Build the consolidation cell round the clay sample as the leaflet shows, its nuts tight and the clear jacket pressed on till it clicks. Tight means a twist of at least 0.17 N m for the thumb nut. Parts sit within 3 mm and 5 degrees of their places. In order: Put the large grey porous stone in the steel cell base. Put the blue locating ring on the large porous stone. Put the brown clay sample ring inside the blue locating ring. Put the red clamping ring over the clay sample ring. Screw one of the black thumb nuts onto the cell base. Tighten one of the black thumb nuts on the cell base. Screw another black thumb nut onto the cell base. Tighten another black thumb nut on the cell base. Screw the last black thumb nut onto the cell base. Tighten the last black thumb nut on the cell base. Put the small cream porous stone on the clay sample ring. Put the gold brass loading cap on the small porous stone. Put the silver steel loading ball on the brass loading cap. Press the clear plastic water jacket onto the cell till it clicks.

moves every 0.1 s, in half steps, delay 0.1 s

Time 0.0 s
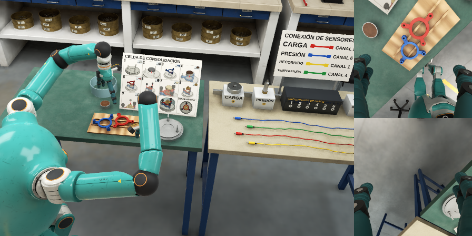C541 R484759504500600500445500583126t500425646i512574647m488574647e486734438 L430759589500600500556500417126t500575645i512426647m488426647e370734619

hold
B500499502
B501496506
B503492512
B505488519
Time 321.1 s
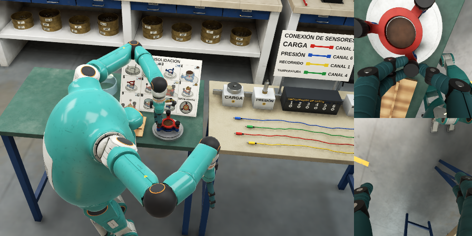C541 R539771460500600500458500591126t500425646i512574647m488574647e499703397 L492791574500600503511503401014t500516644i512485647m488484646e457729639

L500498500500510500500
L500498500500512500500
hold
L500500500499506498500
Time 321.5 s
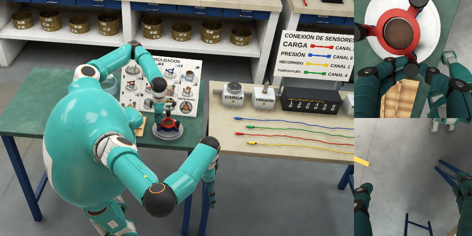C541 R539771460500600500458500591126t500425646i512574647m488574647e499703397 L492791574500600504504504400014t500516644i512484647m488485646e457729639

hold
L500500500500500500500
L500500500501498502500
hold
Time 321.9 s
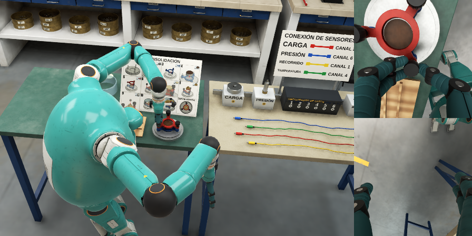C541 R538771460500600500458500591126t500425646i512574647m488574647e499703397 L491791574501600504503504400014t500516644i512484647m488485646e457729639

hold
hold
L500500500500506500500
L500500500500510500500
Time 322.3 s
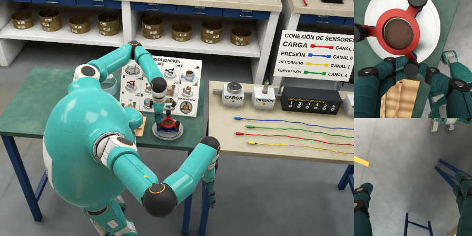C541 R539771460500600500458500591126t500425646i512574647m488574647e499703397 L491791574500600504504504400014t500516644i512484647m488485646e458729639

L500500500500510500500
L500500500500510500500i500521491m500514495
hold
hold
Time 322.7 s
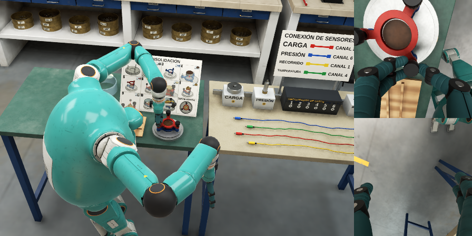C541 R539771460500600500458500591126t500425646i512574647m488574647e499703397 L491791574500600504498504400014t500516644i512484647m488485646e458729639

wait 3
Lt500488495i500511496m500507498
Lt500499500i500501500m500501500
Lt500502500i500499500m500499500
Lt500503500i500498500m500497500
Lt500503500i500497500m500496500
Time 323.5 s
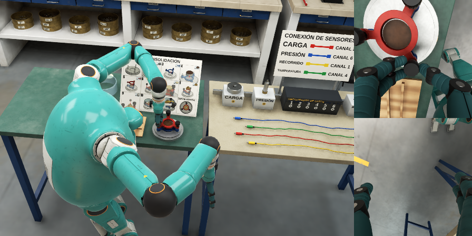C541 R538771460500600500458500591126t500425646i512574647m488574647e499703397 L491791574500600504497504400018t500518645i512482647m488483646e458729639

Lt500508500i500491500m500492500
Lt500512500i500486499m500487500
Li500489499m500490500
Lt500507500
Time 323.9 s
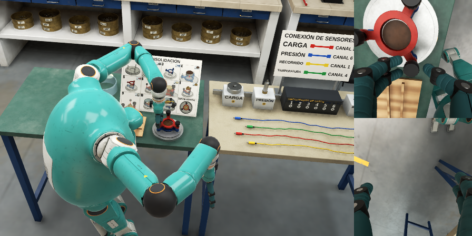C541 R539771460500600500458500591126t500425646i512574647m488574647e499703397 L492791574500600504497504400036t500527645i512473647m488474646e458729639

Li500498500
hold
hold
L500478500t500509500i500492500m500491500
L499458498t500512500i500489500m500488500
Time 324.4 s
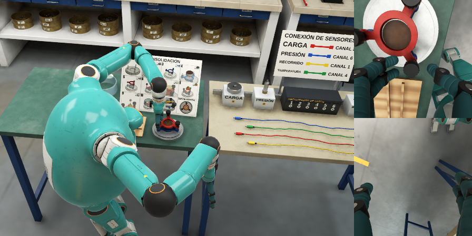C541 R539771460500600500458500591126t500425646i512574647m488574647e499703397 L491790574500600504497504400045t500531645i512469646m488470646e457729639

L500452500
L501454502
L499446513498492501500i500497500
L495438525497484499500
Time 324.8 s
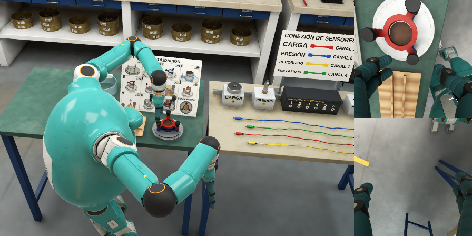C541 R539771460500600500458500591126t500425646i512574647m488574647e499703397 L491780575500600504497504400067t500543645i512459646m488459646e457723639

L494436531497482499500
L493436532497482499500
L494434531498480501500
L494432531498480501500
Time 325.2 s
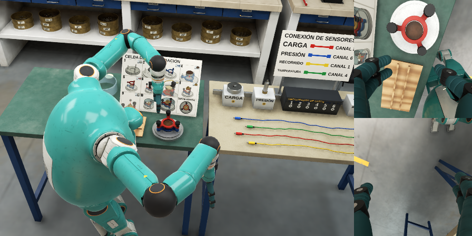C541 R538771460500600500458500591126t500425646i512574647m488574647e499703397 L490765581501600502511502401068t500543645i512458647m488458646e450716642

L493434529498482501500
L493438532498482501500e464464508
L485452542498482501500
L476466553500484500500
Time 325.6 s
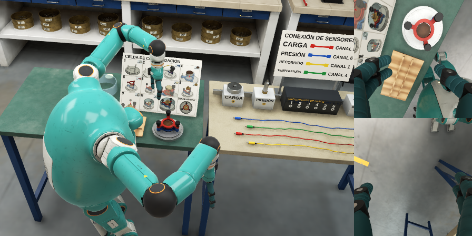C541 R539771460500600500458500591126t500425646i512574647m488574647e499703397 L489751588500600500525500403068t500543645i512458647m488458646e443708644

L474474557500484500500
L477474558500484500500
L475476559500484500500
L473476560500484500500
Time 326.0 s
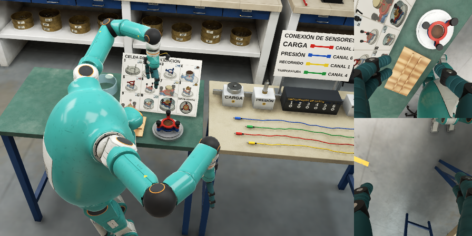C541 R538771460500600500458500591126t500425646i512574647m488574647e499703397 L483745601500600500537500407068t500543645i512458647m488458646e429705648

L475474559501484502500
L475474559501484502500
L475476559500484500500
L474476557500482500500
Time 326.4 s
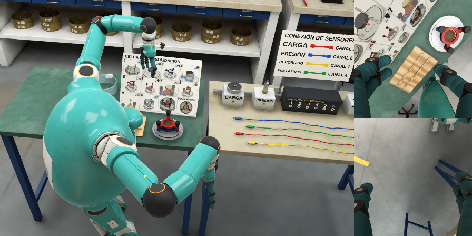C541 R539771460500600500458500591126t500425646i512574647m488574647e499703397 L477740614500600500548500412068t500543645i512458647m488458646e417704649

L475474559501484502500
L476474560501484502500
L476474560500484500500
L472474558502484499500
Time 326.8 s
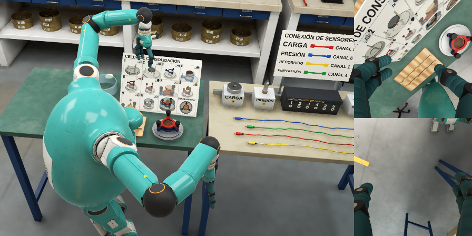C541 R539771460500600500458500591126t500425646i512574647m488574647e499703397 L472734627500600499559500419068t500543645i512458647m488458646e407703649

L464484557502482499500
L454496553501482502500
L449504552501482502500
L447508554500484500500
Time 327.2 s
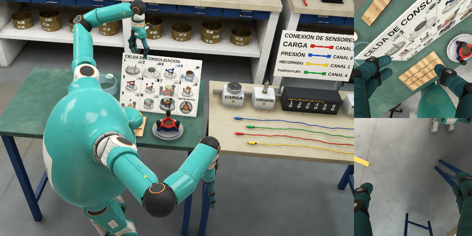C541 R539771460500600500458500591126t500425646i512574647m488574647e499703397 L463731639500600500569500428068t500543645i512458647m488458646e396702647

L450506554500484500500
L451504553500482500500
L449504552501482502500
L447504554503482501500
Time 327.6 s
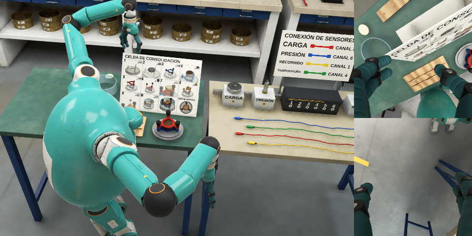C541 R539771460500600500458500591126t500425646i512574647m488574647e499703397 L452733651500600499578499437068t500543645i512458647m488458646e384700643

L448504555502482499500
L449504557500482500500e470500484
L451504556500484500500
L451506553501484502500
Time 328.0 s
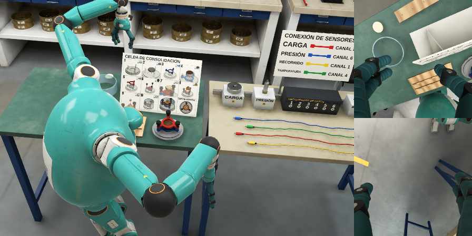C541 R538771460500600500458500591126t500425646i512574647m488574647e499703397 L441734663500600500586499449068t500543645i512458647m488458646e375699638

L454526546501482502500
L461544539501484502500
L466552538501484502500
L467552537501484502500
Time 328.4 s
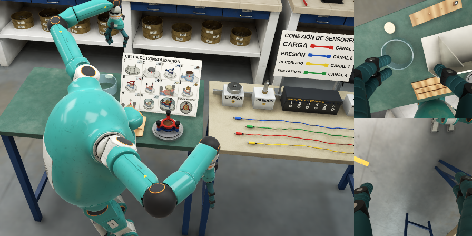C541 R538771460500600500458500591126t500425646i512574647m488574647e499703397 L431740673499600500591500460068t500543645i512458647m488458646e370698635

L467552537502484499500
L468552539502486499500
L466552538501486502500
L467552537501484502500
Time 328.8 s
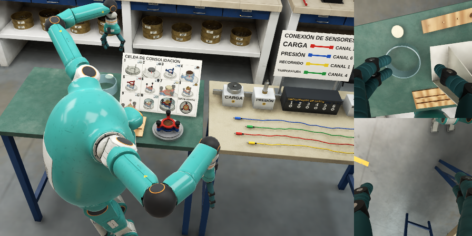C541 R538771460500600500458500591126t500425646i512574647m488574647e499703397 L424752681499600500596501470068t500543645i512458647m488458646e368698633

L467552537501484502500
L468550534500484500500
L468552534500484500500
L469554533503486501500
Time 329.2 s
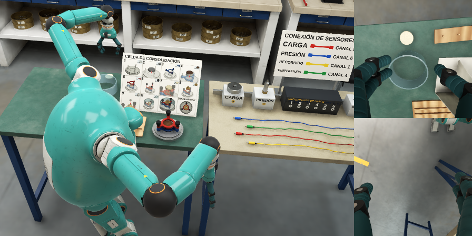C541 R539771460500600500458500591126t500425646i512574647m488574647e499703397 L417763689499600500598501483068t500543645i512458647m488458646e368698633

L481558522501492502500
L495562511
L499566506e508514512
L497568502
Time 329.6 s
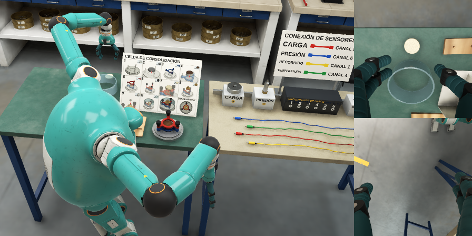C541 R539771460500600500458500591126t500425646i512574647m488574647e499703397 L414777693498600500599502488068t500543645i512458647m488458646e371699636

L498566501502500499500
L496566501
L496554501
L497540502
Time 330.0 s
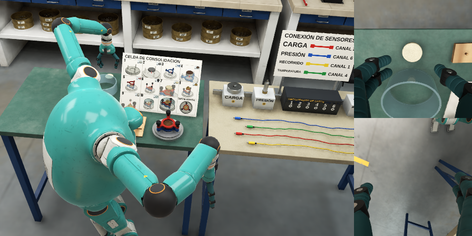C541 R539771460500600500458500591126t500425646i512574647m488574647e499703397 L413791694498600500599502488068t500543645i512458647m488458646e373702638

L499528503
L498520501
L498514501
L498512501
